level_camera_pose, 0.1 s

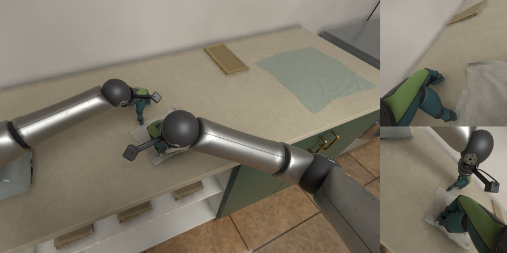R -86 492 321, 1 100 0, -53 1 85, 0, tips 14 43 124, 22 50 126, 3 49 126, -12 47 122, -28 49 110. L -172 530 517, -1 100 6, -10 6 -99, 85, tips 15 4 125, 21 -97 125, 4 -97 126, -13 -98 121, -28 -97 106. Camera 547, 0 77 64, 100 0 0
R479623330501600500447501585000t500500500i500500500m500500500r500500500l500500500 L457632379499600506490506401085t500500500i500500500m500500500r500500500l500500500

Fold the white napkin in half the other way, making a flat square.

R478626328501600500442501582000t506539477i496477488m501487492 L457633379499600507490507401085t499500500
